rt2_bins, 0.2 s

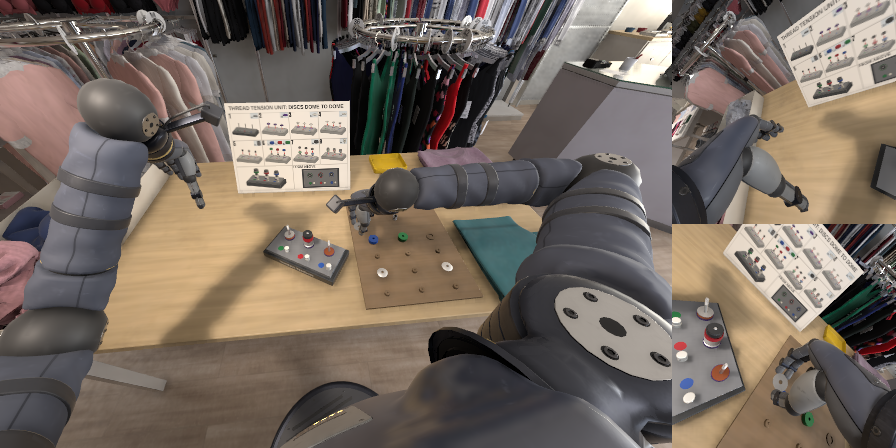R 437 -276 111, 0 0 -100, 97 -25 0, 23, tips 15 27 125, 24 66 126, 6 65 125, -10 40 65, -22 40 58. L 609 47 237, 0 0 -100, -100 0 0, 96, tips 15 12 123, 21 -106 124, 4 -106 125, -13 -107 122, -28 -104 102. Base. Camera 120 -38 547, 59 -32 -74, -47 -88 0

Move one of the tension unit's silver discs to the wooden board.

0 118 100 122 128 128 128 200 128 128 128 128 128 128 128 128 128 128 128 128 128 128 128 128 128 128 128 128 128 0 128 128 128 128 128 128 128 128 128 128 128 128 128 128 128 128 128 128
